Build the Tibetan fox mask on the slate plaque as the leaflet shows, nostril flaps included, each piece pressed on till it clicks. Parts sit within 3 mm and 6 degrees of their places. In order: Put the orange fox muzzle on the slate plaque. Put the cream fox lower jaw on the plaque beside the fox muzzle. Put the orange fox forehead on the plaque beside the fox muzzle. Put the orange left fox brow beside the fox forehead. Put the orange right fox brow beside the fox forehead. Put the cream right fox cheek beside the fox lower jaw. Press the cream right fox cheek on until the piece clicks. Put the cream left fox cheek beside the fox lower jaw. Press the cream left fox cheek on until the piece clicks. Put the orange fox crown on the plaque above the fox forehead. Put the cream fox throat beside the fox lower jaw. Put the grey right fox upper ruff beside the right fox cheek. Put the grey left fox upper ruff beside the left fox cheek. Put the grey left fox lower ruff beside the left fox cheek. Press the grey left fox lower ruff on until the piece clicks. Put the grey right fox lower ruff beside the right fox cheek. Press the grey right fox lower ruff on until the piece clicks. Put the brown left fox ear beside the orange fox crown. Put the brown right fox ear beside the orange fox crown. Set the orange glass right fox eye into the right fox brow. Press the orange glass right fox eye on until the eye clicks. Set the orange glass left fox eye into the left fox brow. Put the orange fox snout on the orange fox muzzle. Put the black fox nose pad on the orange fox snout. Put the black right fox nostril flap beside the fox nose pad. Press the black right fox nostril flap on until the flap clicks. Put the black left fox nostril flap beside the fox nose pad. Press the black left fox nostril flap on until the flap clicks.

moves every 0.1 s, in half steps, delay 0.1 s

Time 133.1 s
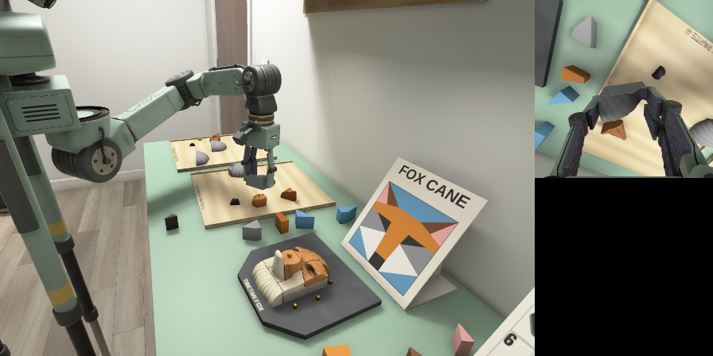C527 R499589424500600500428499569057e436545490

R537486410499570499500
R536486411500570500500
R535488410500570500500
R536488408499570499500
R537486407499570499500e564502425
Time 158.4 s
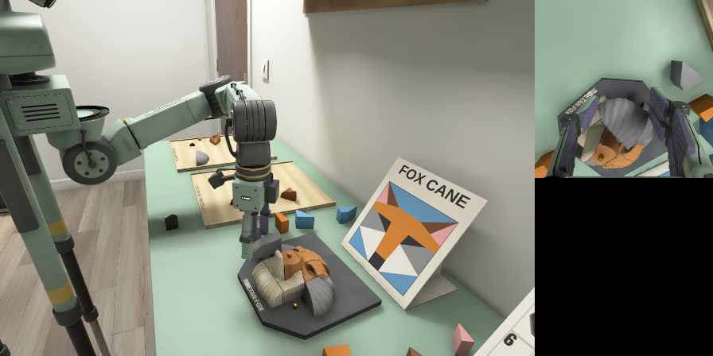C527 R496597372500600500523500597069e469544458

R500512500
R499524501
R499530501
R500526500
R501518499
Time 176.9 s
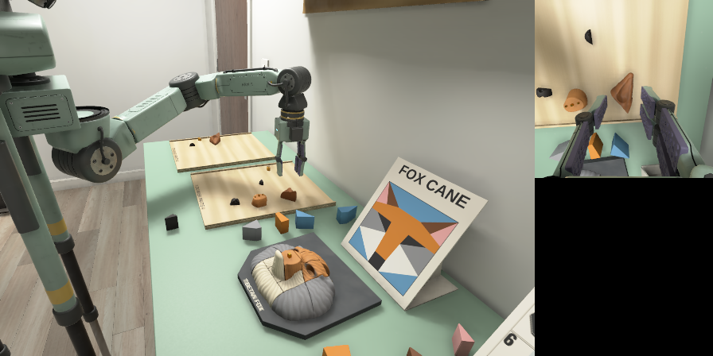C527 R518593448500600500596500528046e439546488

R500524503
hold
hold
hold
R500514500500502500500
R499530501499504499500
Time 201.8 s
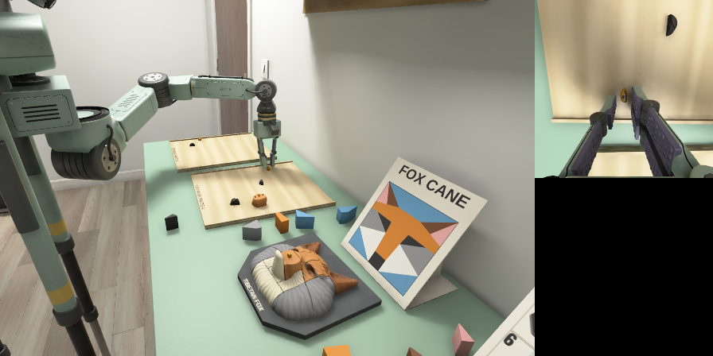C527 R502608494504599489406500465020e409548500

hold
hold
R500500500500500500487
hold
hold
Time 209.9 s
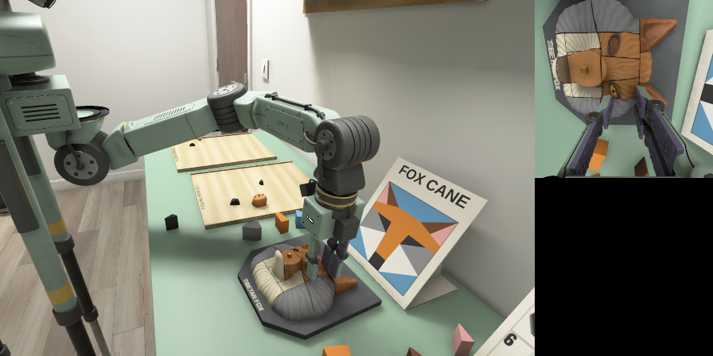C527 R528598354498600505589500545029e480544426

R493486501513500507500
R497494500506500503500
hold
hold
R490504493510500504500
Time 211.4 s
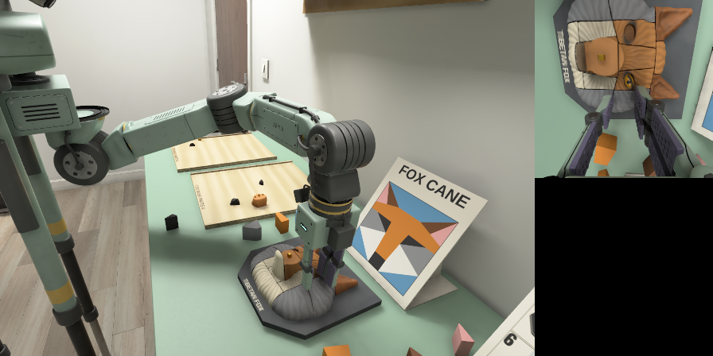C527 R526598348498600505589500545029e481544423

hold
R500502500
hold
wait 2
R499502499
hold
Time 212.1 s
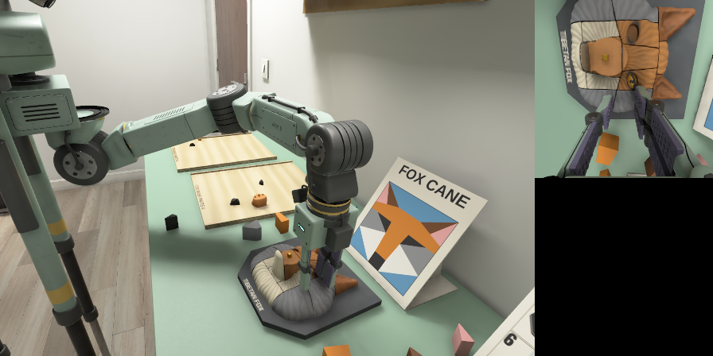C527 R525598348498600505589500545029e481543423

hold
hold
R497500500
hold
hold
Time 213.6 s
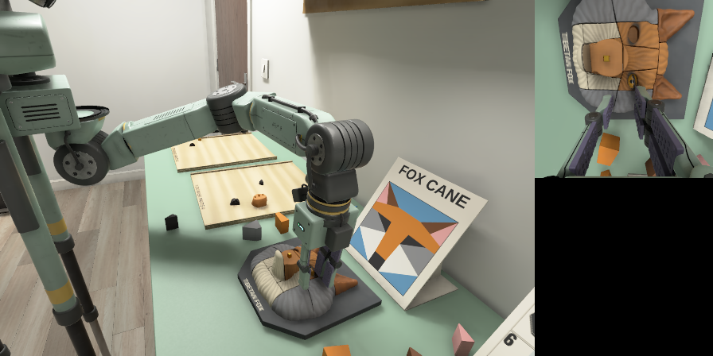C527 R524597349497600507590500544029e481543422

R490488524510500504500
R493494516
hold
R500500500501500501500
hold
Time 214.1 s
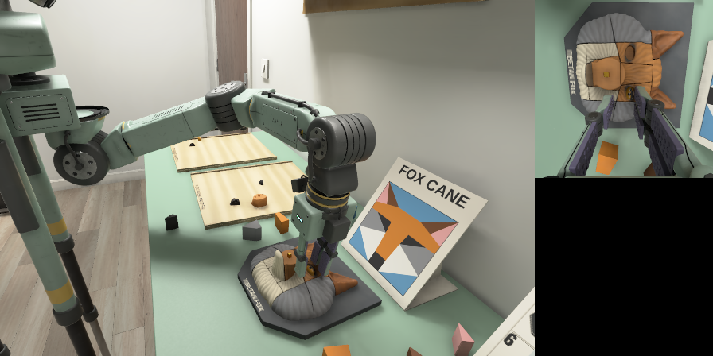C527 R523595352494599512590500544029e480542422

hold
R521502513496500499500e497496508
R539504526493500496500
R535504524493498496500
R517504511494500497500
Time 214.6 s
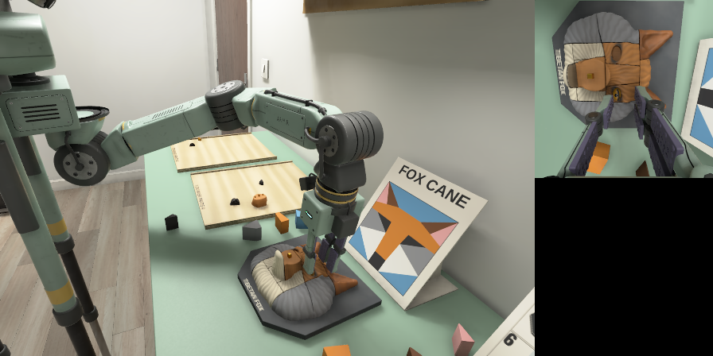C527 R529596356496600509589500545029e480542425

hold
R501502501
R500504500
R500504500
R500504500
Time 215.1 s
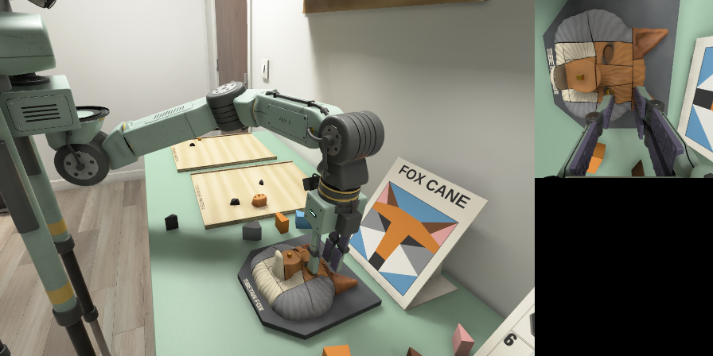C527 R529596356496600508590500544029e480543425

R500504500
R500506500
hold
hold
R501482501
R499460504
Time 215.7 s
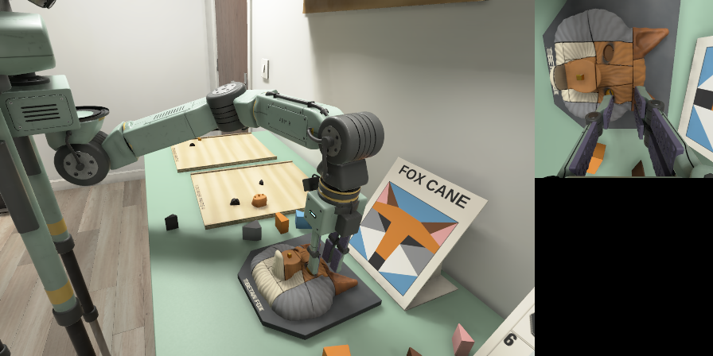C527 R529596356496600508590500544029e480543425

R490444518500498500500
R480446539500496500500e480466537
R468462565499496499500e473468569
R458478583499496499497e465474590
R453490594500494500500e460486602
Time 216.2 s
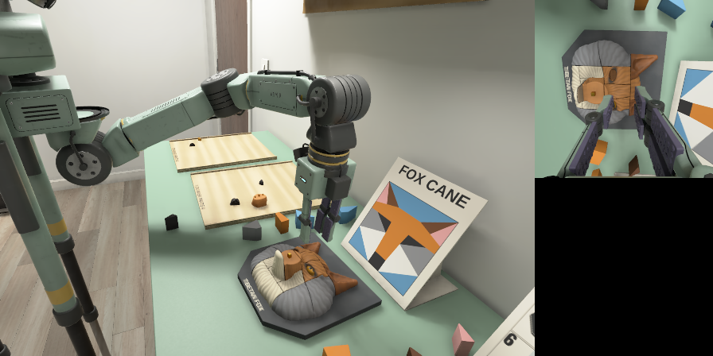C527 R523584369497600507588499547029e474535439

R450500597499494501500e455492600
R451504599499494501500e448496599
R453504597499494501500e444496589
R450504597500494503500e439500586
R450502597500494503500e433502583
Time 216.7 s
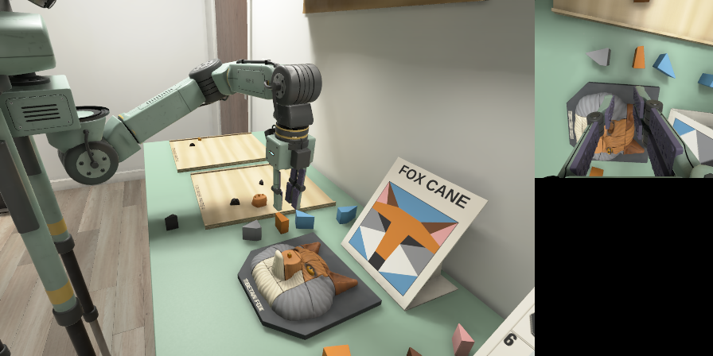C527 R511584392497600506586499551026e463534460

R451502599499494501500e429506579
R450504600499494501500e425512577
R451504599501494501500e422514572
R451504599501494501500e418514565
R451504599499494501500e412516559
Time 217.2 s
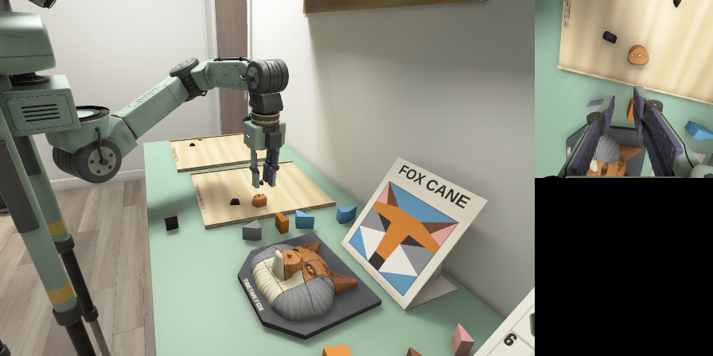C527 R498585418497600505583499556026e443536481

R450504600499494501500e408518555
R451504599500494500500e409522547
R451504599500494500500e406524542
R451504599e409524533
R451502596500494500500
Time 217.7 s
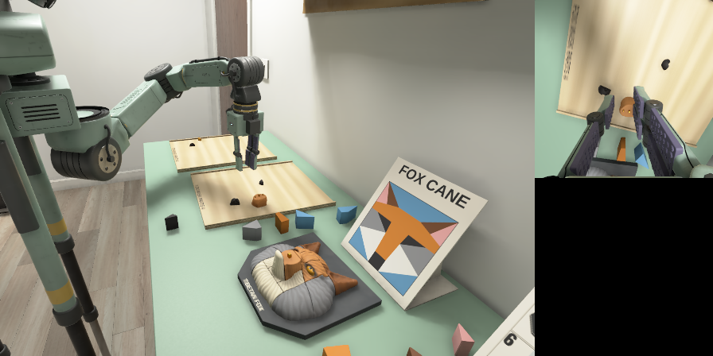C527 R485586445498600504580500560026e418541495

R451502596500494500500e405506515
R451502599500494503500e401490505
R451502599501494501500e408498501
R451504596500494500500e417512501
R451504596500494500500e415494491
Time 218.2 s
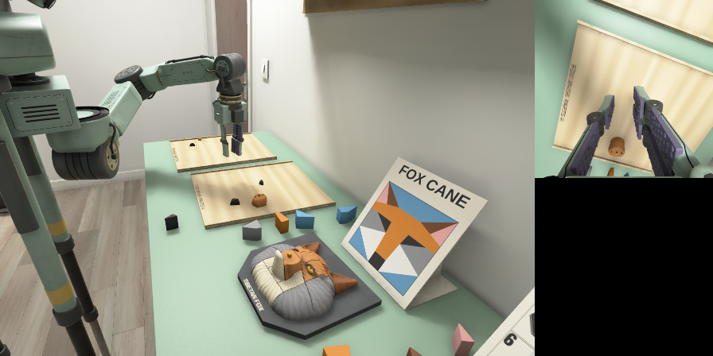C527 R472587471498600503577500564026e393544499

R450502600500494500500e421490485
R453502594500494500500e436506490
R453504594500494500500e445516493
R451504599500494500500e449512491
R450502597500494500500e451488481
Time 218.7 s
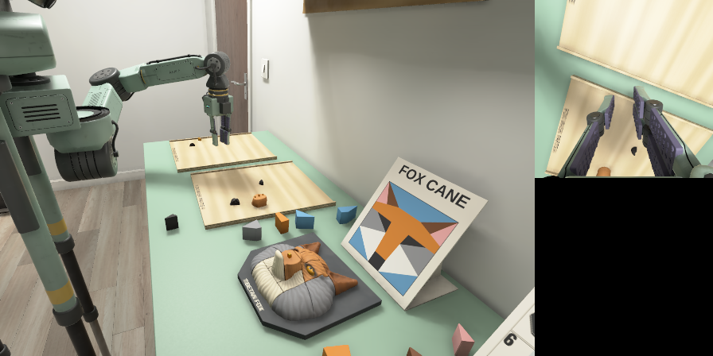C527 R459588497498600501573500568026e373546497

R451502599501494499500e459486481
R453502597501494499500e469500488
R453504597500494500500e477510494
R451504599500494500500e484514498
R451502599501494499500e492510500
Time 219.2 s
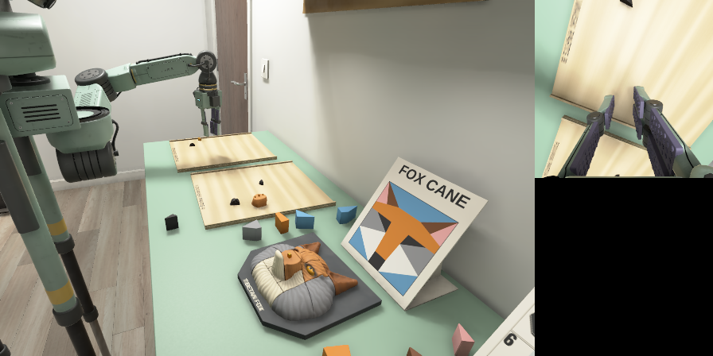C527 R446588523499600500569501572026e364546494

R451502599501494499500e496508501
R453504597503494500500e504508504
R453504597501494501500e511506506
R453506597500494500500e517508509
R456510592501496499500e520512511
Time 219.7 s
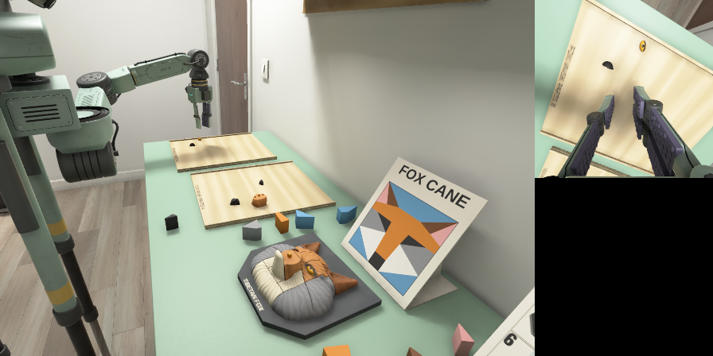C527 R432589552500600499565501576026e365549495

R463524579503496500500e518516510
R471536565503496500500e520516511
R486542537
R496538516
R501522504
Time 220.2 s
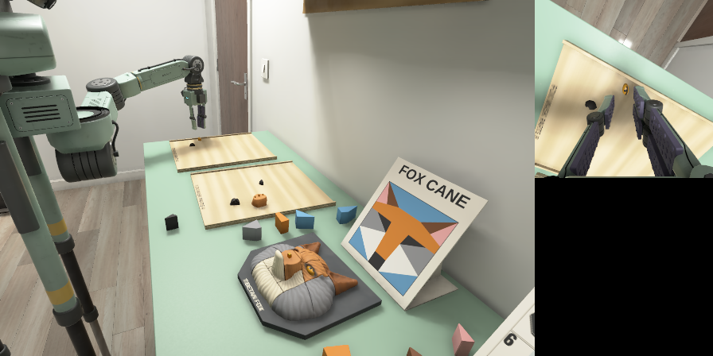C527 R425597565500600499563500578026e368553498

R503508500
R501502499
hold
R500500500500500500494
hold
hold
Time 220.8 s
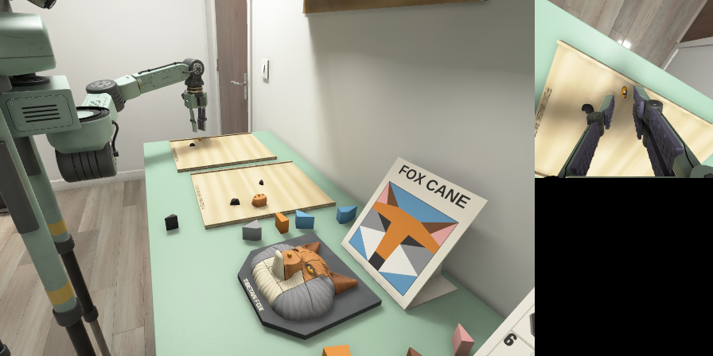C527 R425599566500600500563500578026e367555498

hold
R501502499
R503518500
R501534501500502500500
R500542500
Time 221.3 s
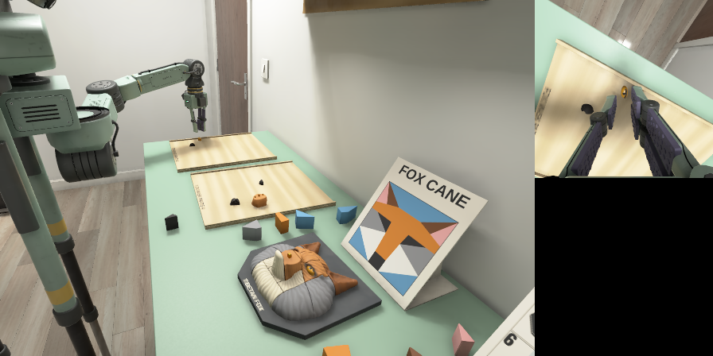C527 R425602566500600500563500578020e367557498

R500540500
R500526500
R500510500
hold
hold
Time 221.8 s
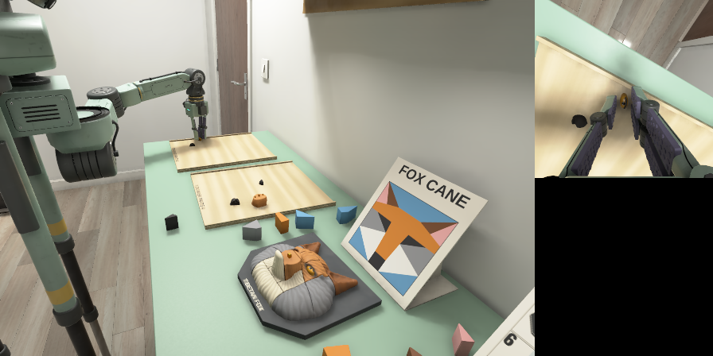C527 R425608566500600500563500577020e366560498

R500500500500500500488
hold
hold
hold
hold
hold
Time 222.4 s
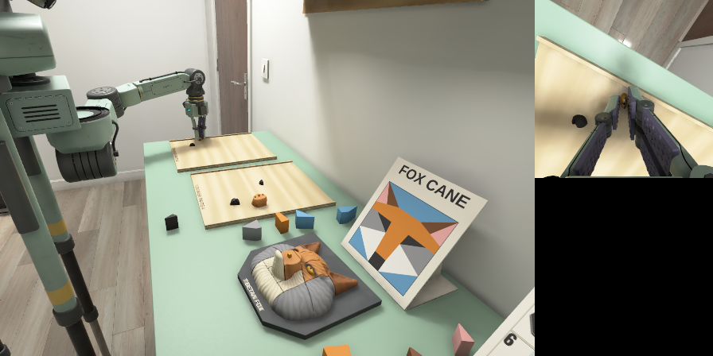C527 R425608566500600500563500577011e366560498

R500500500500500500497
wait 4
R500480500e506480500
R500458500
R501446499
R504452493
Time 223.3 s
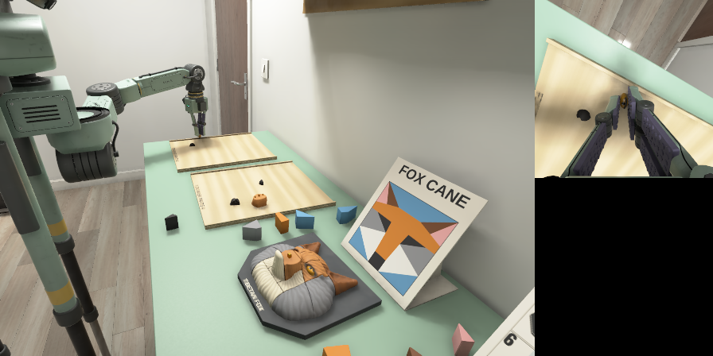C527 R425603565500600500564500577010e367557498

R507472482
R510500470
R513524468500498500500
R512540472e484512498
R507544484
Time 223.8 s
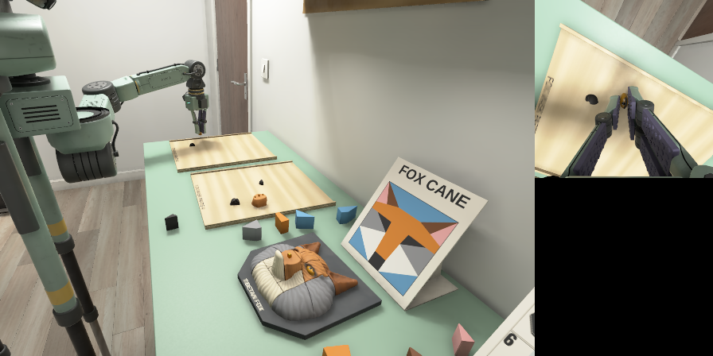C527 R428603559500600500563500578010e364556497

R501536496
R500526500
R500514500
hold
hold
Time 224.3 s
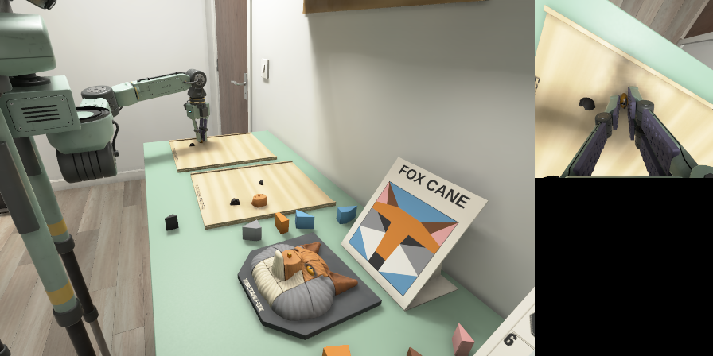C527 R428608558500600500563500578010e363559497

R500500500
hold
hold
R500500500500500500507
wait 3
R500490500
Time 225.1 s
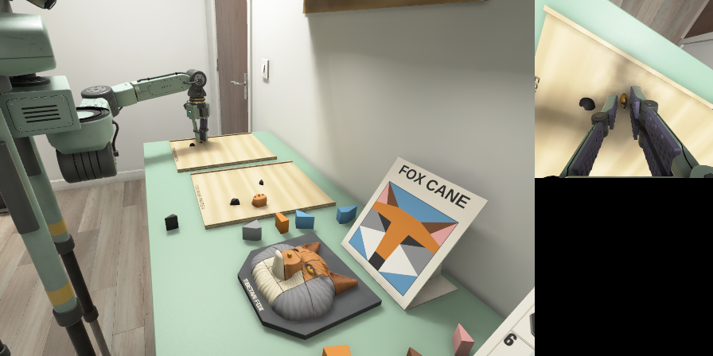C527 R428609558500600500563500578018e363559497

R499472501499500499500
R496462504494500494508
R490464507489500486500
R489480508487500484500
R493502507492500491500
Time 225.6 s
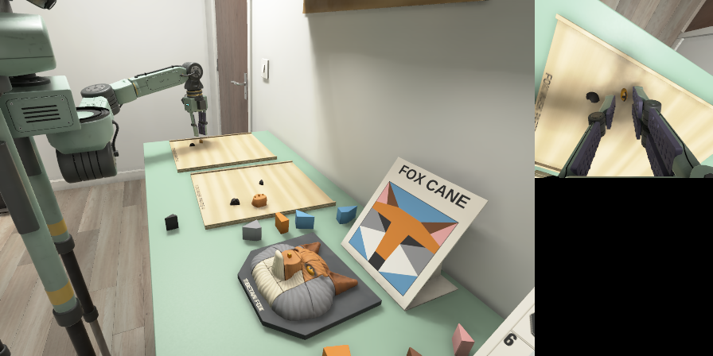C527 R427601559507600495563500578026e363558497

R500512503497502497500
R500510500
R499502499500500500500
R500500500
hold
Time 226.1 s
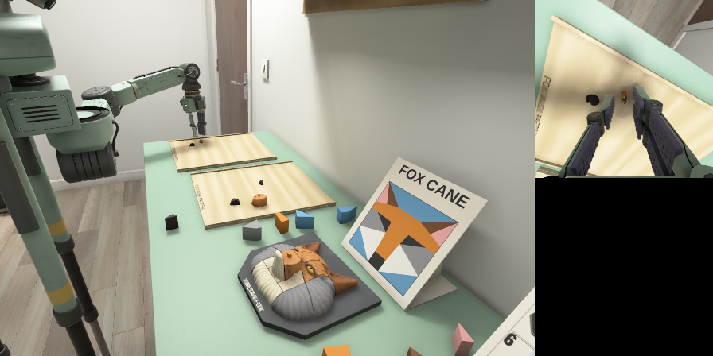C527 R426603560509599492563500577026e363560497

hold
R500512500500502500495e496502499
R501524501500504500500e496508499
R501528501e499512501
R501526501e496514499
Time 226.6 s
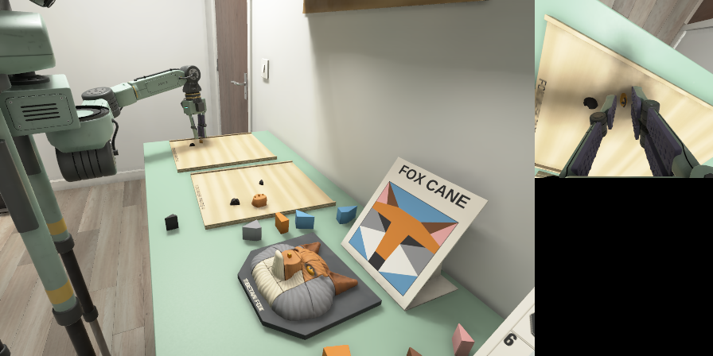C527 R427606560509599492564500576021e363560497

R500516500e496508499
R500508500e500500500
R500502500
hold
hold
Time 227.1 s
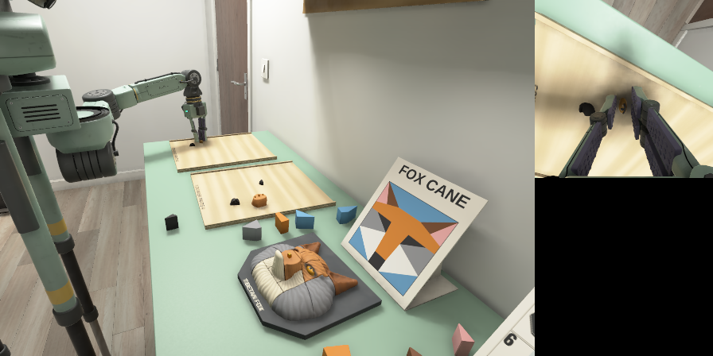C527 R427609560509599492565500576021e363562497

R500500500500500500487
hold
hold
hold
hold
hold
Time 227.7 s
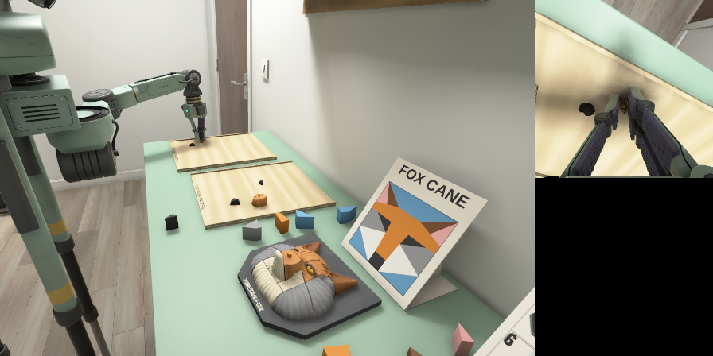C527 R427609560509599492565500576011e363562497

hold
hold
R501476499
R503454492
R513446470499502499500
R524452448499504499500
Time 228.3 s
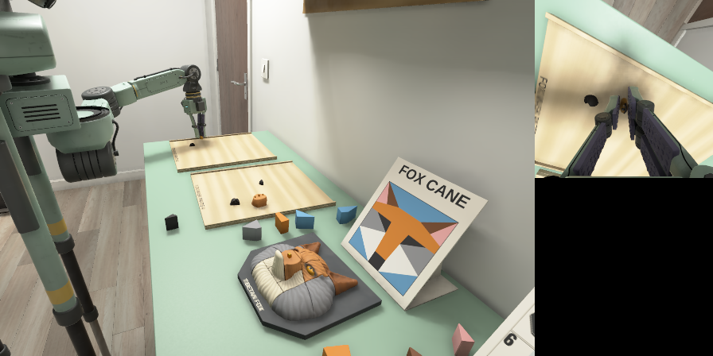C527 R427603559509599492565500576011e363560497

R536464425497506497500e480482489
R544476411497506497500e482484490
R549482401497506497500e483492491
R546486401494506497500e489498494
R546488401494506497500e494498497
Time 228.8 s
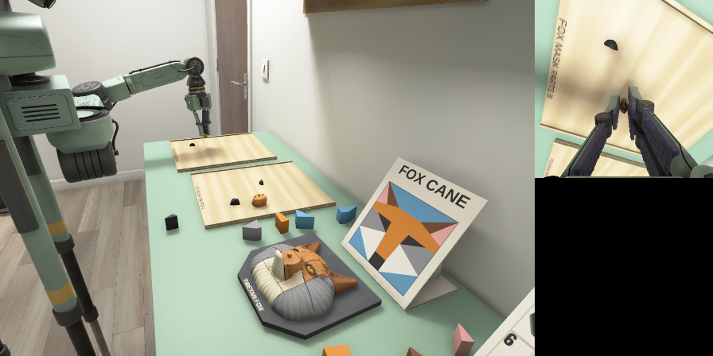C527 R439595534511599490569499572011e358556494

R547488403494506497500e499496499
R550488400496508496500e504496501
R547488403497508497500e508494503
R549488401496506499500e514494506
R546488404494506497500e521490507
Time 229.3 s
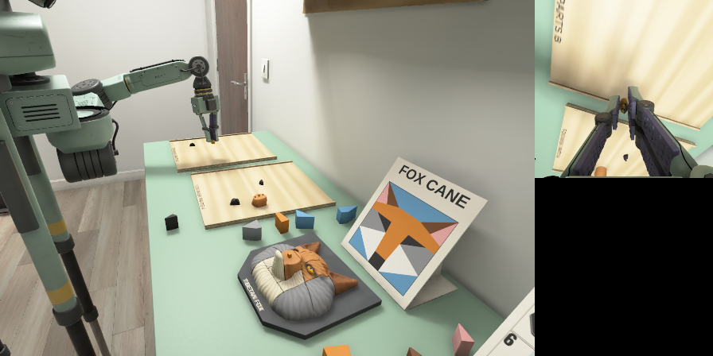C527 R450592510512599488573499568011e358554494

R547490403494506497500e528488509
R549492401497506497500e532488510
R550494400497506497500e537488512
R547494403496508496500e541486510
R547492400494508497500e547482510
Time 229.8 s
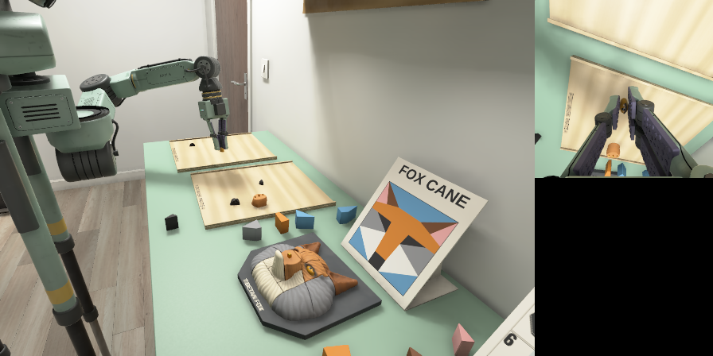C527 R463589484513598485576500564011e366551496

R547492400494506497500e552482510
R549494401497506497500e561482510
R547494403497506497500e566480508
R547492403496506496500e569480505
R549492401494506497500e575476502
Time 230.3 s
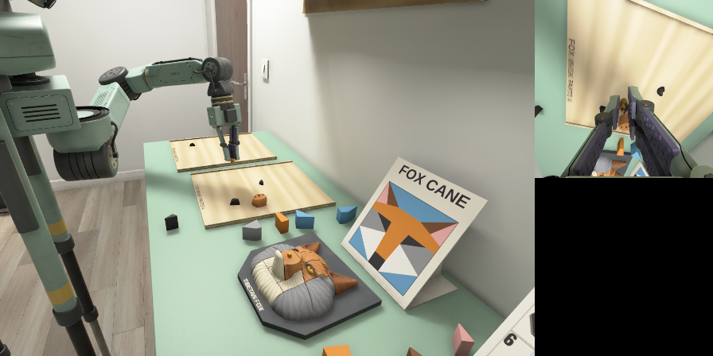C527 R475588458514597481580500560011e381545499

R549494401494506497500e581474496
R547494403497506497500e585482495
R547494403497508497500e599508498
R549492401497508497500e602506492
R547494403494506497500e596494481
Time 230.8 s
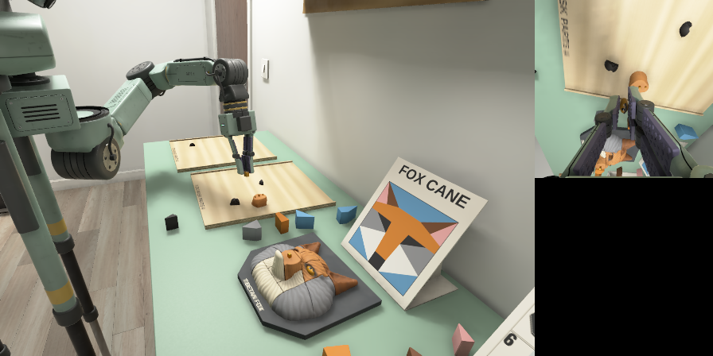C527 R488586432514596478584500554011e404541498

R547492403496506496500e598500477
R547492403496506496500e603512471
R549494401497506497500e601502462
R546494404497506497500e591494455
R546492401497506497500e596512453
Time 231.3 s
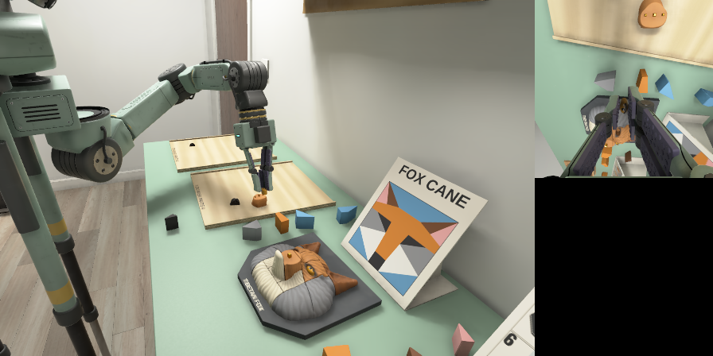C527 R500584405515596474587500550011e431541490

R547494403496506496500
R547496406496506499500
R544502408496504499500
R540512415497504497500e558498442
R530528439497504497500e540506461
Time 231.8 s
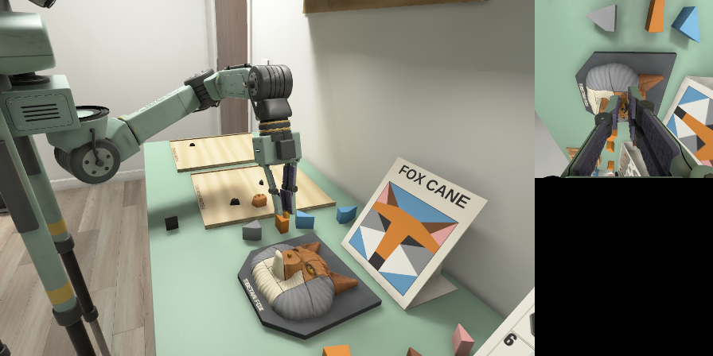C527 R512584380514595471589501545011e455542475

R519542462497502497500e526514478
R511546483
R504542496
R501524501
R499510501
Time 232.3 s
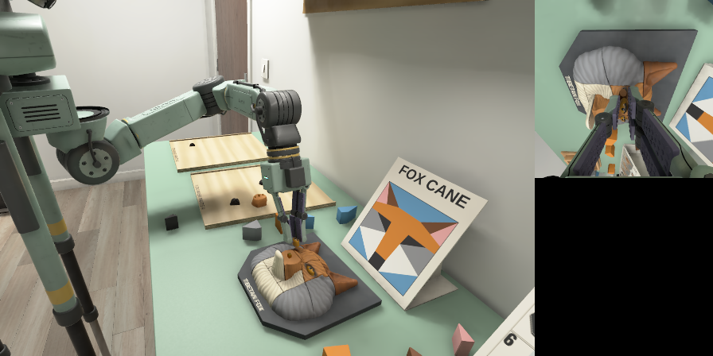C527 R516594372515594469590500544011e462545469

hold
hold
R500506500
R499514501
R499514499
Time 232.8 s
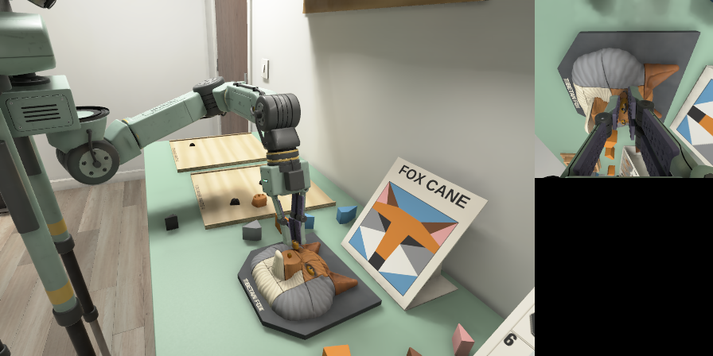C527 R516596372515594469590500544011e462547469

R500510500
R500506500
R500506500
R500506500
hold
